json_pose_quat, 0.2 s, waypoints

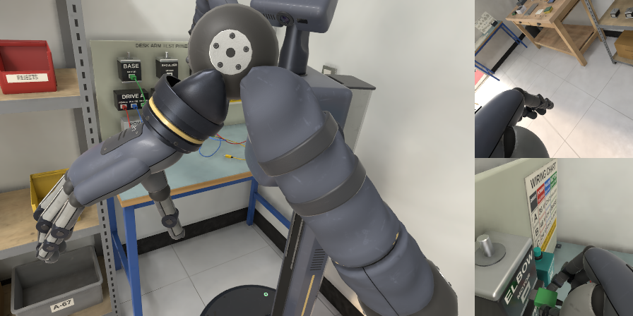R 191 -744 334, 18 -56 -81, -94 -33 2, 7, tips 16 31 124, 17 61 126, 7 45 62, -11 44 56, -23 42 50. L 390 471 431, 0 0 -100, -100 0 0, 96, tips 15 12 123, 21 -106 124, 4 -106 125, -13 -107 122, -28 -104 102. Base. Camera 331 745 666, -19 -87 -46, -98 17 9
{"right": {"position": [0.191, -0.744, 0.334], "rotation": [0.186, 0.778, -0.546, 0.249], "gripper": 0.007, "thumb": [0.016, 0.031, 0.124], "index": [0.017, 0.061, 0.126], "middle": [0.007, 0.045, 0.062], "ring": [-0.011, 0.044, 0.056], "little": [-0.023, 0.042, 0.050]}, "left": {"position": [0.390, 0.471, 0.431], "rotation": [0.001, 0.707, -0.707, 0.002], "gripper": 0.096, "thumb": [0.015, 0.012, 0.123], "index": [0.021, -0.106, 0.124], "middle": [0.004, -0.106, 0.125], "ring": [-0.013, -0.107, 0.122], "little": [-0.028, -0.104, 0.102]}, "base": [0.000, 0.000, 0.000]}

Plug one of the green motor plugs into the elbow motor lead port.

{"right": {"position": [0.192, -0.747, 0.332], "rotation": [0.175, 0.770, -0.577, 0.207], "gripper": 0.000, "thumb": [0.018, 0.051, 0.118], "index": [0.019, 0.042, 0.119], "middle": [0.007, 0.045, 0.063], "ring": [-0.010, 0.044, 0.055], "little": [-0.022, 0.042, 0.051]}, "left": {"position": [0.390, 0.470, 0.431]}}
